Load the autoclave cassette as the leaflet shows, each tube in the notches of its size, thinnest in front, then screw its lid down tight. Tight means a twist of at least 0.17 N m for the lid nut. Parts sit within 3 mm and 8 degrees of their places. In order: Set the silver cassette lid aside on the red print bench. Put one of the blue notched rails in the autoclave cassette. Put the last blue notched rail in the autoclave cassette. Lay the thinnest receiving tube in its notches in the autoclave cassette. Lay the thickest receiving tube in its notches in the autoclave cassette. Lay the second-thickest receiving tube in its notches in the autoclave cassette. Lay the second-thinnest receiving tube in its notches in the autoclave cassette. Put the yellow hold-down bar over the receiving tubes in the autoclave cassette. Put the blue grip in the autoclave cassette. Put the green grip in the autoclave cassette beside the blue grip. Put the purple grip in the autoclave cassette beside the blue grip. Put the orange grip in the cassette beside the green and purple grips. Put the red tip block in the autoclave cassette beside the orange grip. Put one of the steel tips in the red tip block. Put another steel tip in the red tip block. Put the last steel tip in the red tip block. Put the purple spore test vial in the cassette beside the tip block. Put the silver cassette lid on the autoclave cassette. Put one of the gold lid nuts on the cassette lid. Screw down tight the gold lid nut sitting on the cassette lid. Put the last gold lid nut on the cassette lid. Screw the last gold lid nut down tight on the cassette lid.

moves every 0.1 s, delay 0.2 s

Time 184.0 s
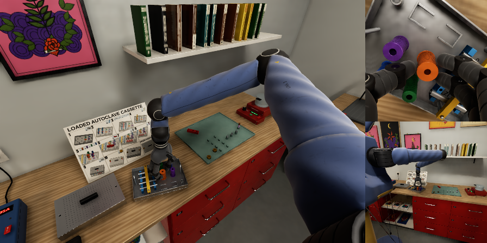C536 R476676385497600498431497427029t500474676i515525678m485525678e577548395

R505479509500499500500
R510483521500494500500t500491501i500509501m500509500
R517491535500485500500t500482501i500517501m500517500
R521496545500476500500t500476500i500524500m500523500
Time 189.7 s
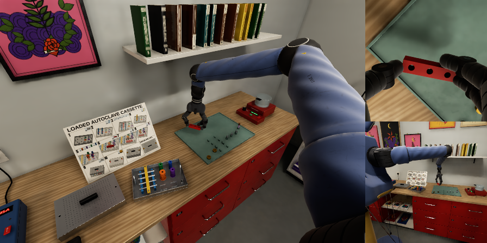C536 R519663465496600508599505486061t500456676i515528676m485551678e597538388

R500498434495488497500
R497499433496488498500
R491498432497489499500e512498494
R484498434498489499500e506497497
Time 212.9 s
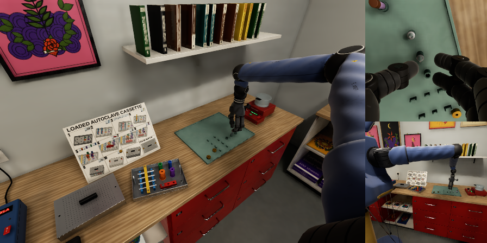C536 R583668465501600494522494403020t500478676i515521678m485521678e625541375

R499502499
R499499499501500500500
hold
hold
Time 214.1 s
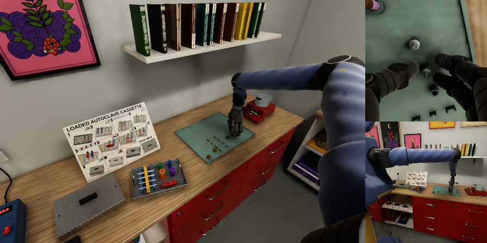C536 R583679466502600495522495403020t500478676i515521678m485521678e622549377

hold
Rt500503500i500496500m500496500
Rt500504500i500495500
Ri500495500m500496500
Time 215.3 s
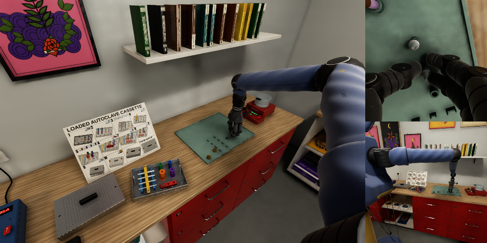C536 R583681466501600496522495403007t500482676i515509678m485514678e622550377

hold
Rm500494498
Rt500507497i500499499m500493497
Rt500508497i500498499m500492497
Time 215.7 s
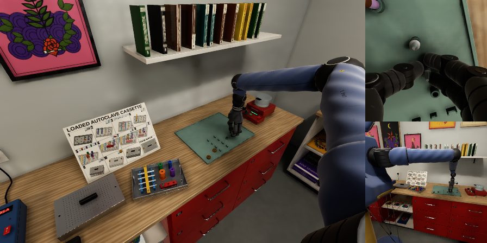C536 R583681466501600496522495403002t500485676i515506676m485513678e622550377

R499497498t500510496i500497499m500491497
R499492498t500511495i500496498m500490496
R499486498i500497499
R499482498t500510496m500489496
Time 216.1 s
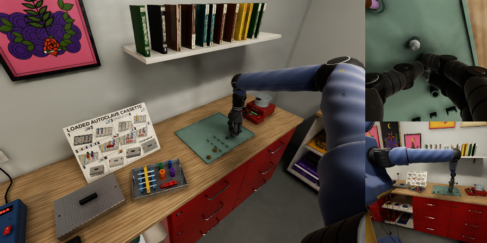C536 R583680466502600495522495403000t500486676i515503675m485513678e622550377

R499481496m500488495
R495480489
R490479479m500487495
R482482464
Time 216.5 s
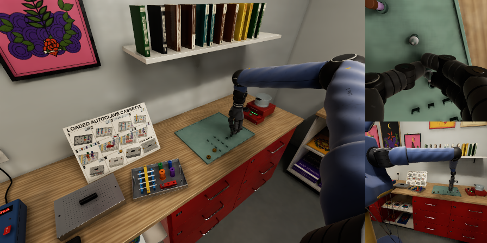C536 R583674465501600496522495403000t500487675i515502674m485514678e624547376

R475487451
R469492444e519497486
R468496441
R469498442499501500500
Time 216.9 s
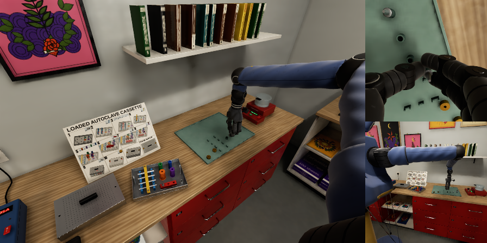C536 R574668450502600497522496403000t500487675i515502674m485514678e632545370

R470499443
R468499444
R464499445498501501500e502500499
R459499448e493498506
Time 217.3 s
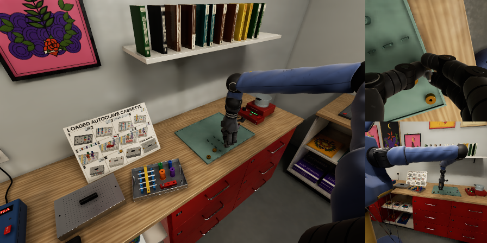C536 R562667426502600497521497402000t500487675i515502674m485514678e639545365

R455498450e486498511
R451498453e481499515
R450499457499501500500e475499519
R447499462e468498523
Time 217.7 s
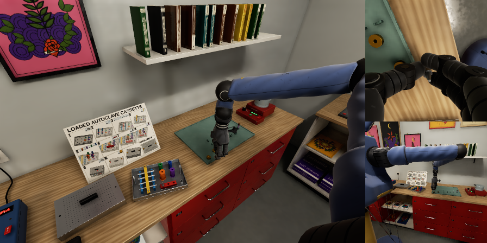C536 R545667405502600496521496402000t500487675i515502674m485514678e637544367

R442498465e459497527
R441497469e455497527
R442497471499501501500e453497525
R444500474e452500523
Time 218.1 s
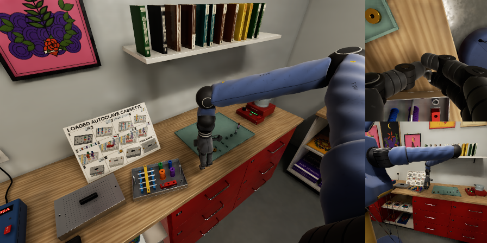C536 R523667390502600496520496402000t500487675i515502674m485514678e623543377

R445502476e448501522
R448506477t500509497m500486494
R455509479
R466512484
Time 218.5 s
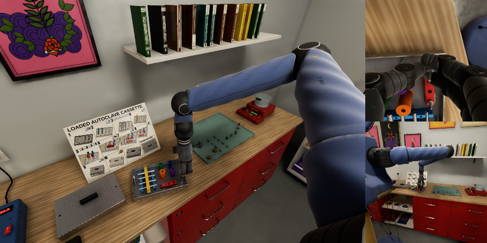C536 R500668380502600496519495402000t500487675i515502674m485514678e601542388

R474514488
R485513492
R493510495e494505502
R497505498e497503500
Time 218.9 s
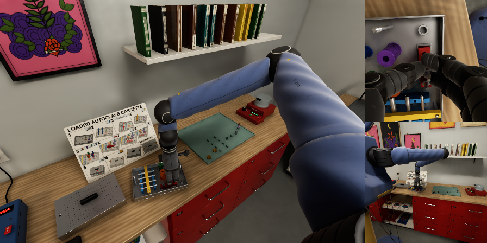C536 R487674374502600495519495402000t500487676i515502674m485514678e584545393

hold
hold
hold
hold
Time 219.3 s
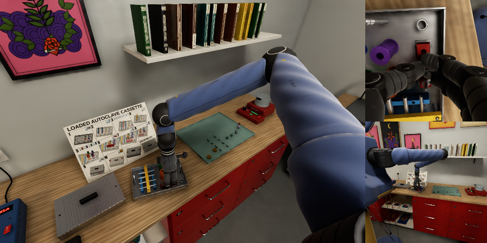C536 R486675373501600495519495402000t500487676i515502674m485514678e581546394

R499499499498500500500
R498500501496500501500
R498500502494500501500
R499500502494500501500
R499501500
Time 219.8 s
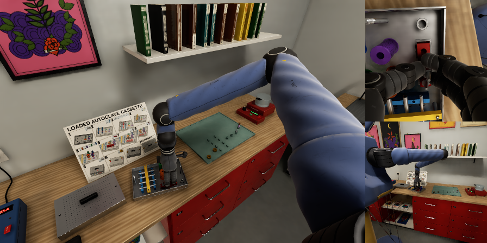C536 R485675374501600492519492402000t500487676i515502674m485514678e582547394

R499502498
R499502498
hold
R500501499
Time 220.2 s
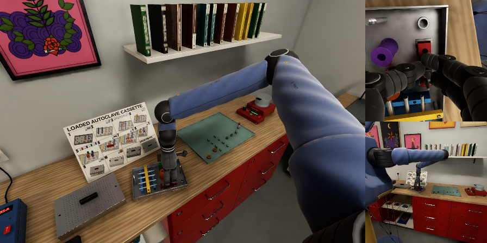C536 R485676374500599487519487403000t500487676i515502674m485514678e583548394

R500501499i500498499m500485493
R499501498
R499501498
R499501499
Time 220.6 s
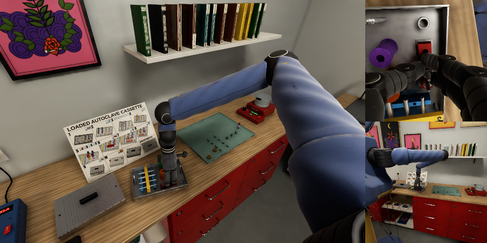C536 R485677374500599487519487403000t500487676i515502674m485513678e583549394

R500501499
hold
hold
hold
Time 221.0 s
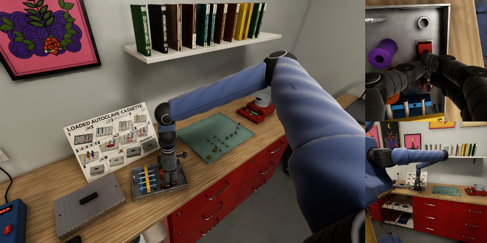C536 R485678374500599487519487403000t500487676i515502674m485513678e583549394

R499498499t500505498i500499500m500492497
Rt500501500i500499500m500499500
Rt500498500i500502500m500501500
Rt500497500i500503500m500502500
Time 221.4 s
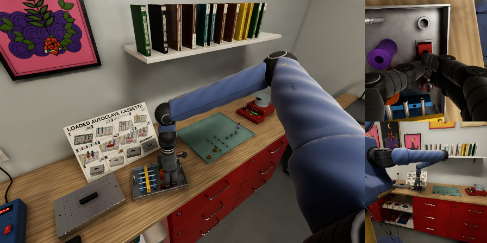C536 R485678374500599487519487403000t500487676i515502675m485514678e583549394

Rt500496499i500505500m500503499
Rm500503499
Rt500498500i500508501m500502500
Ri500509502
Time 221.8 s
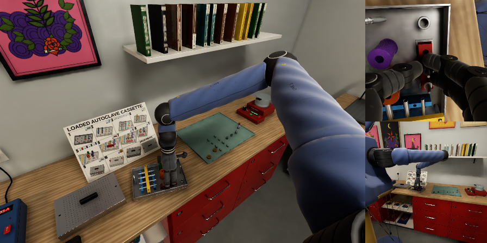C536 R485678374500599487519487403006t500483676i515505674m485517678e583549394

Rt500499501i500509503
hold
R500494498i500504501
R499485498i500502501
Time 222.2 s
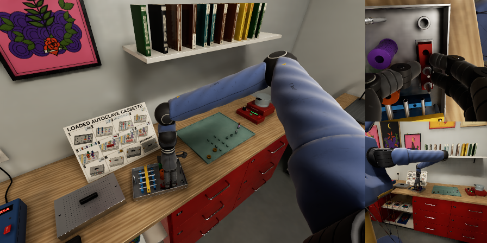C536 R485678374500599487519487403013t500481676i515515677m485518678e583549394

R500475500
R503466503e511480496
R512465510t500497500i500503500m500502500e518478493
R524469522
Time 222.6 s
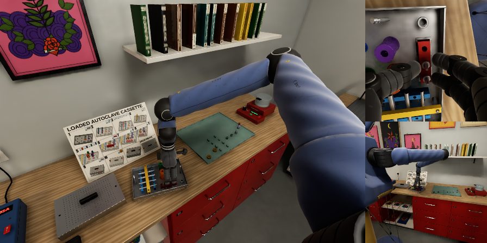C536 R485671374500599487519488403015t500481677i515518678m485518678e584546393

R535479532m500502500
R542486538
R546492540501500499500e538497485
R548496541502499499500e537497484
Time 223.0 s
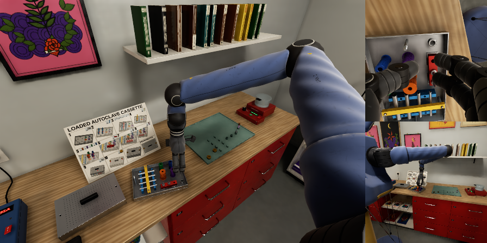C536 R496661385499599487519487403020t500478677i515520678m485520678e596540389

R548498541502499499500e535499484
R549500541502500499500e531504485
R547500541502500499500e528502486
R547500541502499499500
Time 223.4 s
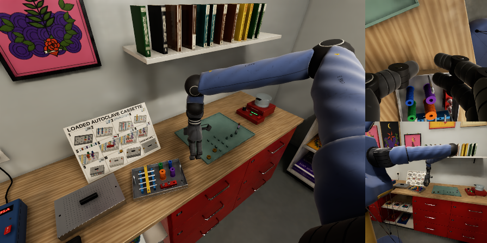C536 R516660403500599488520489403020t500478677i515520678m485520678e612538382

R546499541502499499500
R547499542503499499500
R547499542e515502491
R547500540e511501493
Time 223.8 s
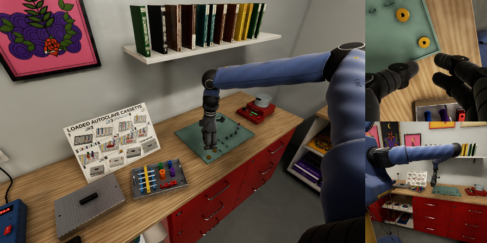C536 R536660421500599490520490403020t500478677i515520678m485520678e622540377

R547499541503500499500e508502495
R548498542e505502497
R548497543503499499500e502502499
R548498543e499503501
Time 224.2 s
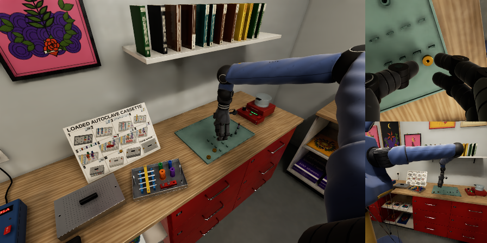C536 R556661439500600492521492403020t500478677i515520678m485520678e628540373

R546500542e493503505
R544501540502500499500e490503507
R541504537503500498500
R535507532
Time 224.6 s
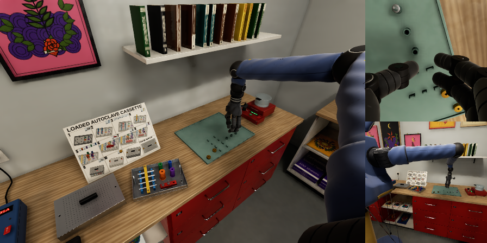C536 R576661457500600493522493403020t500478677i515520678m485520678e629540373

R528512526502499499500
R520517518
R511517510
R504514504
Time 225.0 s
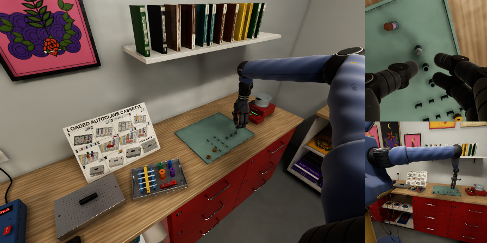C536 R590665470500600494522494403020t500478677i515520678m485520678e624543375

R500507500
R499502498
R499499498
hold
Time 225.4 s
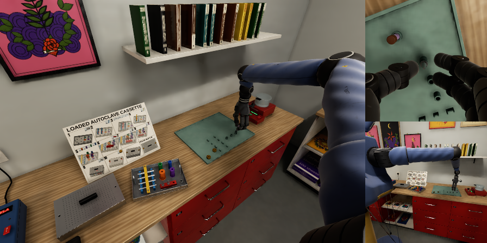C536 R593671472501600495523495403020t500478677i515520678m485520678e622546377

hold
R500506499
R500514500
R500518499
R499516499
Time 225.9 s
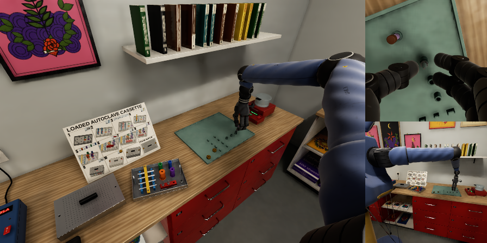C536 R592672472501600496523495403020t500478677i515520678m485520678e622547377

R499512498
R499507498
hold
R500500498
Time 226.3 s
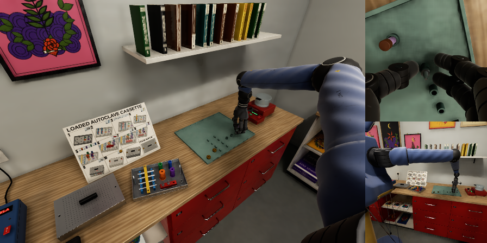C536 R593680473501600495523495403020t500478677i515520678m485520678e620550378

hold
Rt500505500i500495500m500495500
hold
Rt500505500i500495500m500495500
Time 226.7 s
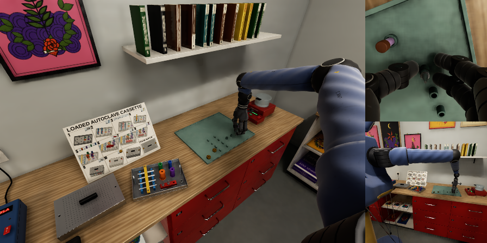C536 R593681472501600495523495403020t500478677i515520678m485520678e621551379

Rt500505500i500495500m500495500
Rt500501500i500495500m500495500
Rt500499500i500495500m500499500
Ri500495500
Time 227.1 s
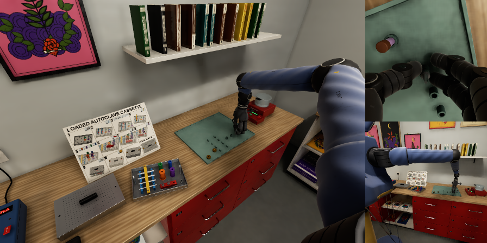C536 R593681473501600496523495403009t500483677i515515678m485515678e621551378

R499498499t500502499i500499500m500498499
Rt500508497i500497498m500494498
Rt500512496i500494497m500490497
Rt500514494i500492496m500487495
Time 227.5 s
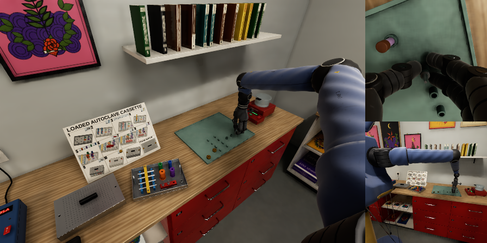C536 R593681473501600496523495403007t500482677i515509678m485514679e621551379

Rt500512495
R500497498t500512495m500487495
R500492497
R500486497m500486495e496495502
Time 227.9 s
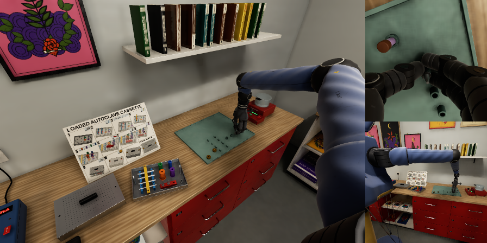C536 R593681473501600496523495403000t500486676i515502674m485514678e620551378

R499482497i500498500
R498480496
R494479488
R490479478
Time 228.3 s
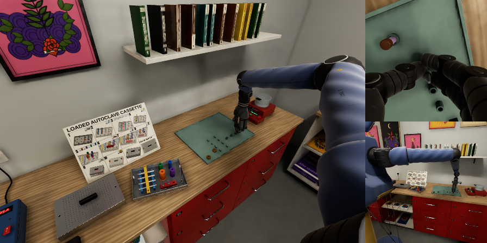C536 R593677472501600496523496403000t500488675i515502674m485514679e621548378

R481482463500498500500
R475487450500496500500t500509496m500485493
R470493442499494500500e523497483
R468496440499492500500
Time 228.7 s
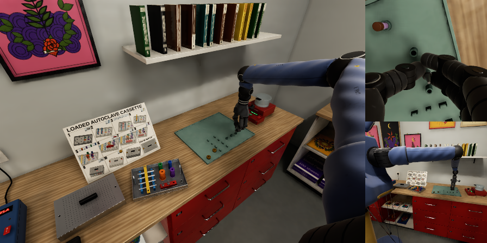C536 R588669464501600496524496403000t500488675i515501675m485514679e629545372

R468498441499491500500
R468499441498491500500
R465500441498490501500e507502494
R462500443499490501500e503499497
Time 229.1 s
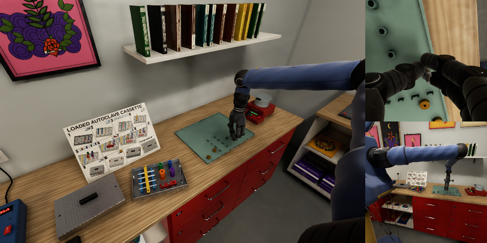C536 R576667441502600497534497406000t500488675i515501675m485514678e640544365

R458499446499491501500
R454497449499491500500
R450498452498491500500
R447499456498491500500e476495520
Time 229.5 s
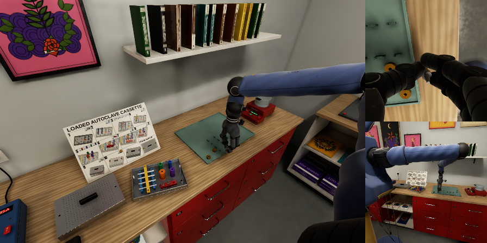C536 R561667418503600498546497411000t500488675i515501675m485514678e642543363

R444500460499491501500e466493524
R441499463499490501500e460493527
R440499467499490500500e455496529
R439499471499491501500e451496528
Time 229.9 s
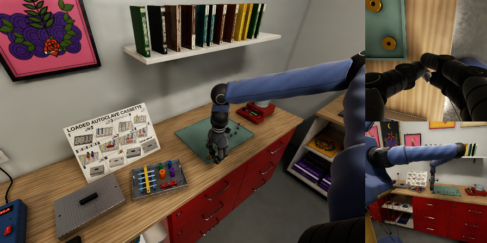C536 R540668399503600497557496418000t500488675i515501675m485514678e632541371

R439501472499492501500e447497527
R441501473499492501500e445499525
R446503475499494500500e449502522
R453506479500496501500e454505517
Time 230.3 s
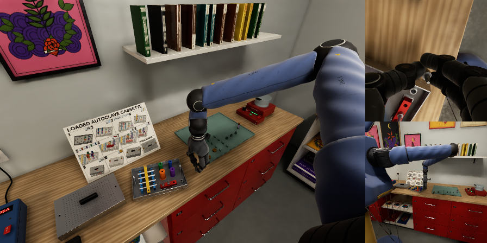C536 R515668387504600497567496426000t500488675i515501675m485514678e610538383

R463510483500498501500
R471511487500499501500
R484513492
R492510496
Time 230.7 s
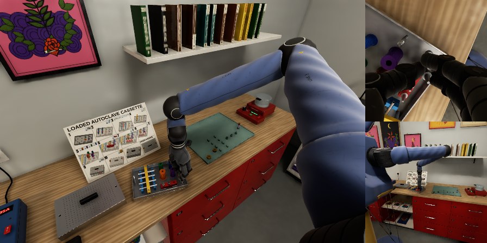C536 R496671378504600497572495431000t500488675i515501675m485514678e589539391

R498506498
hold
hold
Rt500509497m500484493
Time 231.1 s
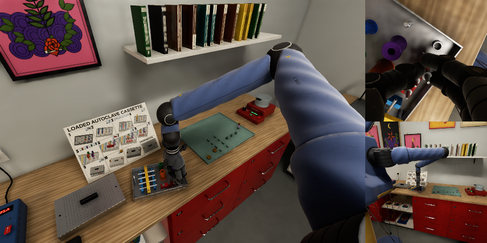C536 R492675376504600497572495431000t500488675i515501675m485514678e584543393

hold
R498499500498500499500
R498500501495500499500
R498500501494500498500
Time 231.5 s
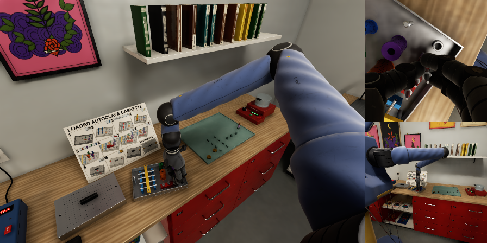C536 R491675376503600497572496431000t500487676i515501675m485513678e584543393

R498500501495500498500
R498501500
R500502499499500499500
R501502499
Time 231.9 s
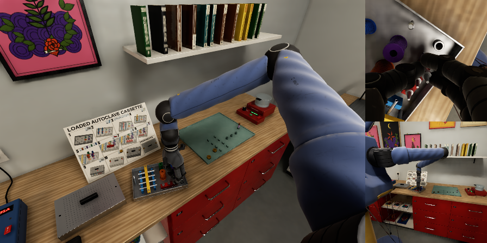C536 R491676377506599490572489432000t500487676i515501675m485513678e582543393

R500502499
hold
R499501498
R499501498
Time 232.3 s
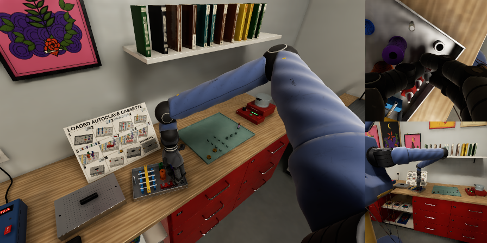C536 R491677377507599489572488432000t500487676i515501675m485513678e581544394

R500502498
R500503499
R499498499
R499495499
